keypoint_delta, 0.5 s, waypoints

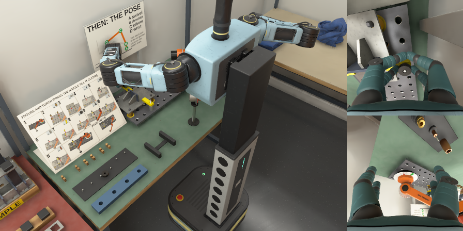R 311 946 1479, -50 87 6, -12 0 -99, 112, tips 19 -66 131, 19 66 131, -19 66 131, -19 -66 131. L -289 1030 1273, 3 100 1, -61 1 79, 0, tips 19 8 126, 19 -2 124, -19 -20 131, -19 18 130. Base. Camera 1987, 0 70 71, 100 1 0

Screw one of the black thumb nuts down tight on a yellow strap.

R500500500500500500500500500t500500500i500500500m500500500r500500500 L504500497470500518524499480t500517505i500477507m500494500r500507501 B500500500
